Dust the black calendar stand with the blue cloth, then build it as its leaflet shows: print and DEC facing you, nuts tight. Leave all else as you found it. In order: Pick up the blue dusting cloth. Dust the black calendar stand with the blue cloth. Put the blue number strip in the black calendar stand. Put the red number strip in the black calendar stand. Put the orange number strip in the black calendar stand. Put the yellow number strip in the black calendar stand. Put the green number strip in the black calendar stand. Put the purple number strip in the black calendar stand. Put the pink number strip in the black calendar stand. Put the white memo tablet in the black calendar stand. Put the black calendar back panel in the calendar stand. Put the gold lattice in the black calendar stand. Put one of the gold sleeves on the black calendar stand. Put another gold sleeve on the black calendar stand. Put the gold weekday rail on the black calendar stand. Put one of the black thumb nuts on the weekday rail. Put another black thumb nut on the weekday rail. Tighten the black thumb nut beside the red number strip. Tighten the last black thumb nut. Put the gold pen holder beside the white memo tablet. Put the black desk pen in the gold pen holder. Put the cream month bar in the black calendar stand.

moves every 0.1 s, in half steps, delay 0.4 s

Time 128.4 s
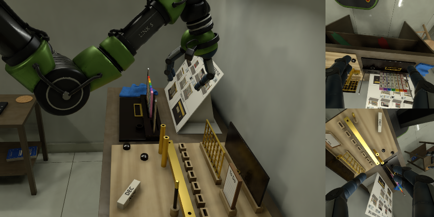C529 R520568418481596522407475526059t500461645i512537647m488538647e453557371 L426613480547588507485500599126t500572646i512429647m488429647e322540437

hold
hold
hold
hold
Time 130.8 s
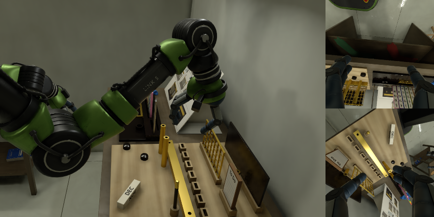C529 R524592404481596522407475526059t500461645i512537647m488538647e455581359 L430637465547588507485501599126t500572646i512429647m488429647e325564425

R498554498e500558500 L498554498e500558500
R498558498e500558500 L498558498e500558500
R498558498e500558500 L500558498e500558500
R500556498e500558500 L500556498e500558500
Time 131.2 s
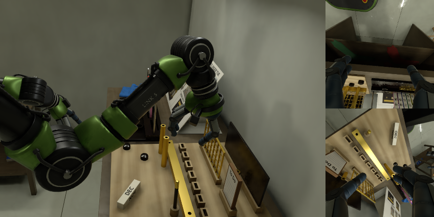C529 R524600404481596522407475526059t500461645i512537647m488538647e455588359 L429645466547588507485500599126t500572646i512429647m488429647e325571425

R500556498e500558500 L500556498e500558500
R500556498e500558500 L498556500e500558500
R498556500e500558500 L498556500e500558500
R498556500e500558500 L498558500e500558500
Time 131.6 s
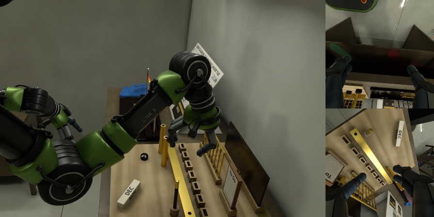C529 R524609404481596522407476526059t500461645i512537647m488538647e455597359 L429654465547588507485501599126t500572646i512429647m488429647e325580425

R498556500e500558500 L498558498e500558500
R498556498e500558500 L498556498e500558500
R498558498e500558500 L500556498e500558500
R498556498e500558500 L500556498e500558500
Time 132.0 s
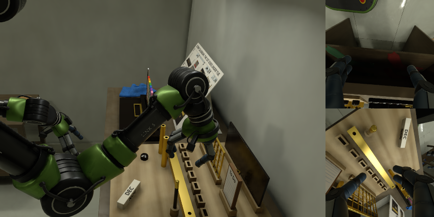C529 R524618404481596522407476526059t500461645i512537647m488538647e455606359 L429663466547588507485500599126t500572646i512429647m488429647e325589425

R498554498e500558500 L500554498e500558500
R498548498e504556501 L498548500e498556500
R498538498e505548503 L498538500e498550498
R500526498e505536503 L498528500e498536498
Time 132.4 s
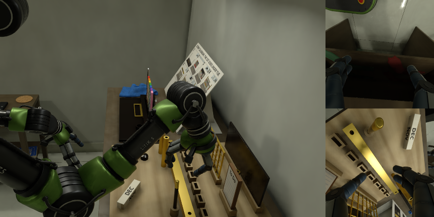C529 R524627404481596522407476526059t500461645i512537647m488538647e455615359 L429672465547588507485501599126t500572646i512429647m488429647e325598425

R500514500
hold
hold
hold
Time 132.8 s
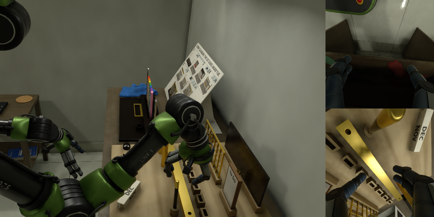C529 R524635404481596522407475526059t500461645i512537647m488538647e455624359 L429680466547588507485500599126t500572646i512429647m488429647e325607425

R507474495500496498500t500503500i500497500m500497500
R521446489497492494500t500512500i500488500m500488500
R542410480496486486500m500488500
R558390470495482480500t500512500i500488500m500488500
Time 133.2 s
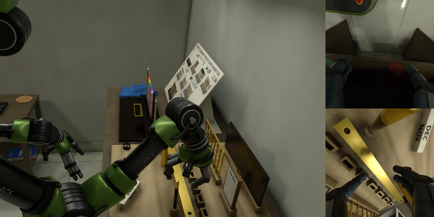C529 R524637404481596522407476526059t500461645i512537647m488538647e456626359 L429682466547588507485500599126t500572646i512429647m488429647e325609424

R572380451497480482500t500508498i500494499m500494499
R580382434500480486500t500503500i500497500m500497500
R583390418493478491500t500508498i500493498m500493498
R584398407485474492500t500517494i500486496m500486496
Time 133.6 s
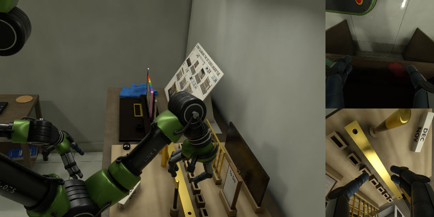C529 R527631403483596521405478523043t500469646i512529647m488530647e459624360 L429682466547588507485501599126t500572646i512429647m488429647e325609424

R585402403485472494500t500503499i500497499m500497499
R583410403489474495500t500494502i500504501m500504501 L498500498
R573424413494480497500i500508503m500507503
R558440427498486498500i500505502m500505502
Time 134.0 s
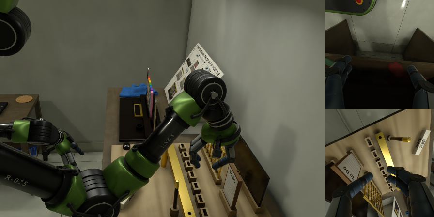C529 R539613395489598518402486513029t500477645i512523646m488523646e471615360 L429682466547588507485501599126t500572646i512429647m488429647e325609424

R538462452
hold
hold
R500496498500500498500
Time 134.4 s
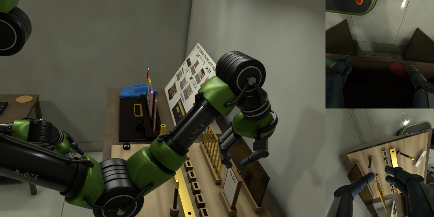C529 R553597378489599509401489499027t500478645i512521646m488521646e485601354 L429682465547588507485501599126t500572646i512429647m488429647e325609425

hold
hold
hold
hold
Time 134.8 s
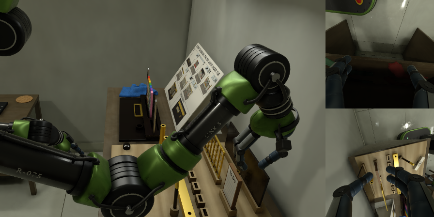C529 R557594374489599509401489496029t500476645i512522647m488522647e488598353 L429682465547588507485500599126t500572646i512429647m488429647e325609425

hold
R496500503
hold
hold
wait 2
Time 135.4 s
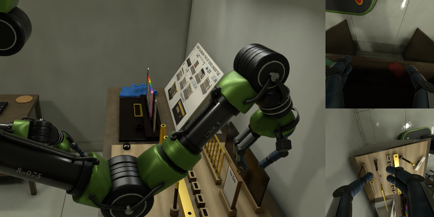C529 R557594374490599509401490497029t500476645i512522647m488522647e487599353 L429682465547588507485500599126t500572646i512429647m488429647e325609425

R499516518
R498534541
R495554565
R495564579
R494572584
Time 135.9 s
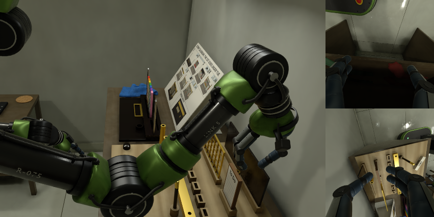C529 R557594375490599509401490497029t500476645i512522647m488522647e487599353 L429682465547588507485500599126t500572646i512429647m488429647e325609425

R495574579500500500500
R496570559
R497564539
R497556519
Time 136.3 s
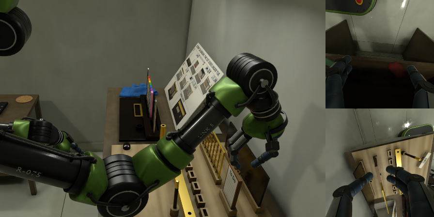C529 R557604386489599509401490497029t500476645i512522647m488522647e483602358 L429682465547588507485500599126t500572646i512429647m488429647e325609425

R497548508
R498532502
R498516500
hold
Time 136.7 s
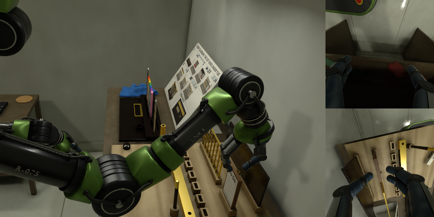C529 R557613393489599508401489497029t500476645i512522647m488522647e480605361 L429682465547588507485501599126t500572646i512429647m488429647e325609425

hold
hold
Rt500503500i500496500m500496500
Rt500504500i500495500m500495500
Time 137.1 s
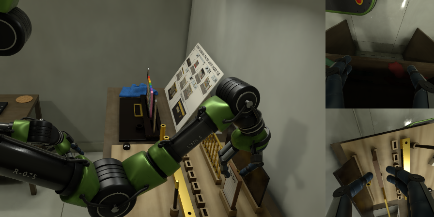C529 R556618394489599509401490497029t500476645i512522647m488522647e478608360 L429682465547588507485501599126t500572646i512429647m488429647e325609425

Rt500504500i500495500m500495500
Rt500504500i500495500m500495500
Rt500504500i500495500m500495500
Rt500504500i500495500m500495500
Rt500504500i500495500m500495500
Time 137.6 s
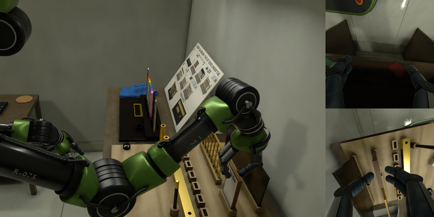C529 R556619394489599509401490497023t500479645i512519647m488519647e478608360 L429682465547588507485501599126t500572646i512429647m488429647e325609425

Rt500504500i500495500m500495500
Rt500504500i500495500m500495500
Rt500499500i500495500m500499500
Rt500499500i500494500
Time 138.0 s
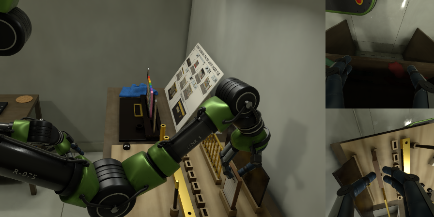C529 R556619394489599509401490497013t500484645i512514647m488514647e478608360 L429682465547588507485501599126t500572646i512429647m488429647e325609425

Rt500503499i500498499m500496499
R498494498t500510497i500496498m500493498
R498474498t500514495i500494496m500490496
R496446499t500514494i500491495m500489495
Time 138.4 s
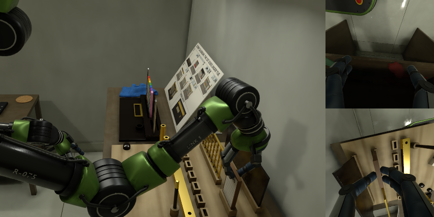C529 R556618394489599509401490497008t500485646i512509647m488511647e478608360 L429682465547588507485501599126t500572646i512429647m488429647e325609425

R482412499501500492500m500488495
R460388500500502484500
R431374500500504472500t500512495i500490496
R406370503499506464500
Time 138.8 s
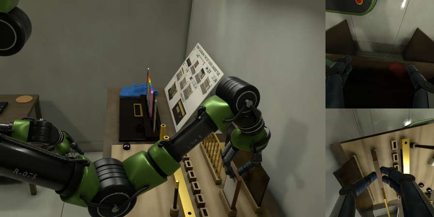C529 R556617394489599509401490497005t500487645i512508647m488510647e478608360 L429682465547588507485501599126t500572646i512429647m488429647e325609425

R386374508500506458500
R375382518500504458500
R368400539503502461500
R369424561503498467500
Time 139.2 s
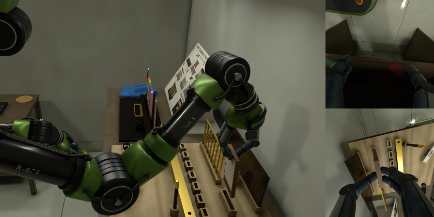C529 R551600394499600509400499498005t500487645i512509646m488510647e479605363 L429682465547588507485501599126t500572646i512429647m488429647e325609425

R385466589506492483500
R407510612508486501500
R435548628513480520500
R458572635515478536500
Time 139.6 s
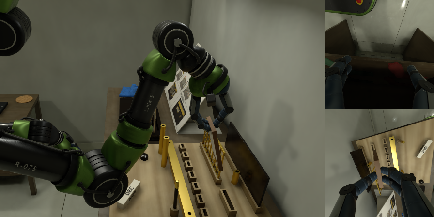C529 R532582398522597509403522500005t500487645i512509646m488510647e472609370 L429682465547588507485500599126t500572646i512429647m488429647e325609425

R475582639515482548500
R483584640510490555500
R479586640495502547500
R472588631479512535500
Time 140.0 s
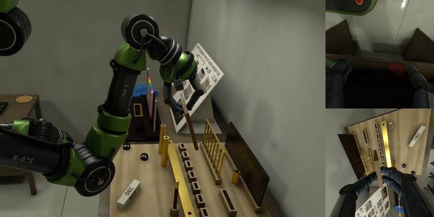C529 R518583415521596516403523494005t500487645i512509646m488510647e462611379 L429682466547588507485501599126t500572646i512429647m488429647e325609425

R466584606475514520500
R464576574481512509500
R473554538490508503500
R486530516496504501500
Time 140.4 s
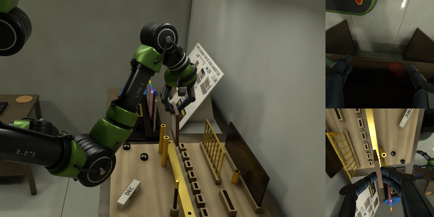C529 R514599440492598516401494491005t500487645i512509647m488510647e461606386 L429682466547588507485500599126t500572646i512429647m488429647e325609425

R494512503
hold
hold
R498498498
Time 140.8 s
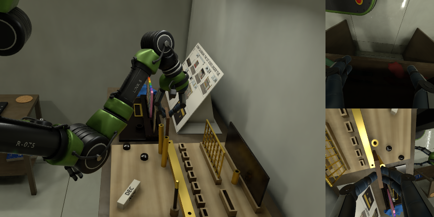C529 R510608449489599508401489497005t500487645i512509647m488510647e457605391 L429682466547588507485501599126t500572646i512429647m488429647e325609425

hold
hold
R499496496
hold
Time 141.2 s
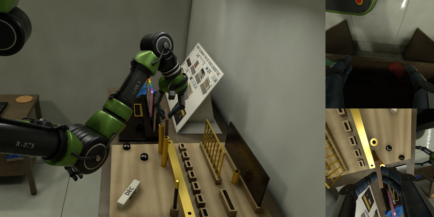C529 R510609450489599508401489497005t500487645i512509647m488510647e457605391 L429682466547588507485501599126t500572646i512429647m488429647e325609425

R499496496
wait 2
R497498496 B500501500
B500502500
B500503500
B500504500
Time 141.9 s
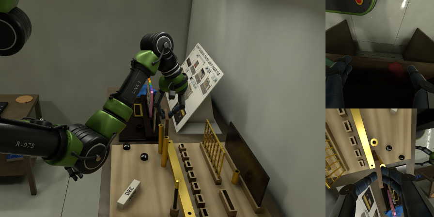C529 R510609449489599508401489497005t500487645i512509647m488510647e457605391 L429682466547588507485501599126t500572646i512429647m488429647e325609425

B500506500
B500508500
B500509500
B500510500
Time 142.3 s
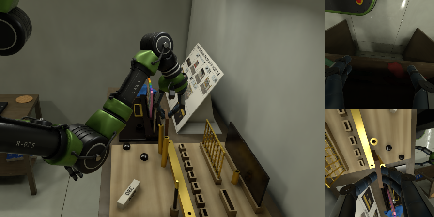C529 R510609450489599508401489497005t500487645i512509647m488510647e457605392 L429682466547588507485501599126t500572646i512429647m488429647e325609426

B500510500
B500510500
B500510500
B500511500
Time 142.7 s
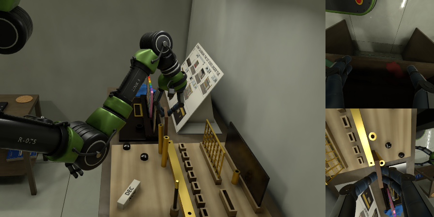C529 R509609454489599508401489497005t500487645i512509647m488510647e456605396 L429682470547588507485501599126t500572646i512429647m488429647e324609430

B500511500
B500510500
B500508500
B500507500
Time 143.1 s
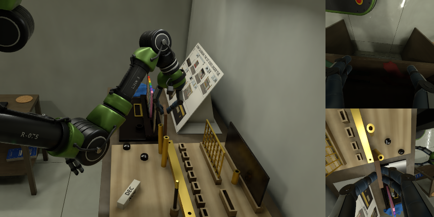C529 R508609457489599508401489497005t500487645i512509647m488510647e456605399 L428682474547588507485501599126t500572646i512429647m488429647e324609433

Rt500511496i500489495m500488494 B500506500
B500505500
B500504500
hold
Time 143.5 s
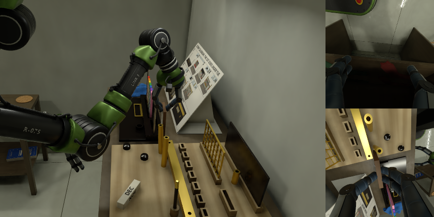C529 R508609462489599508401489497005t500487645i512509647m488510647e455605403 L427683478547588507485501599126t500572646i512429647m488429647e323609437

hold
hold
B500501500
B500502500
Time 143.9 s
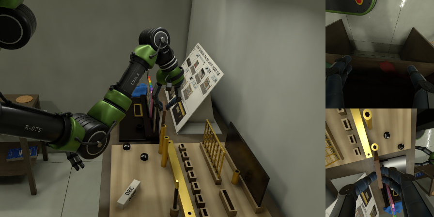C529 R508609463489599508401489497005t500487645i512508646m488509646e455605405 L427682480547588507485501599126t500572646i512429647m488429647e323609439

B500504500
B500504500
B500505499
B500505500
